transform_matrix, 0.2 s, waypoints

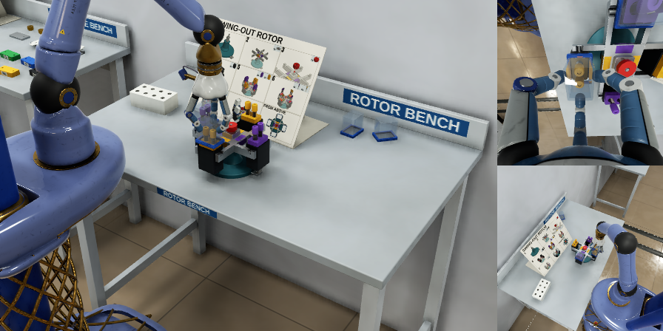R 332 -240 166, 0 2 -100, 84 -54 -1, 42, tips 0 -31 146, 26 14 146, -24 14 145. Base. Camera -783 -1144 943, 69 49 -53, 57 -82 -1
matrix: 0.543 0.840 0.001 0.332 0.840 -0.543 0.018 -0.240 0.016 -0.009 -1.000 0.166; gripper: 0.042; thumb: 0.000 -0.031 0.146; index: 0.026 0.014 0.146; middle: -0.024 0.014 0.145
base: 0.000 0.000 0.000

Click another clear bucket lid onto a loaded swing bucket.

matrix: 0.542 0.840 0.001 0.332 0.840 -0.542 0.018 -0.240 0.016 -0.009 -1.000 0.163; gripper: 0.028; thumb: 0.000 -0.015 0.141; index: 0.007 0.002 0.138; middle: -0.008 0.005 0.139
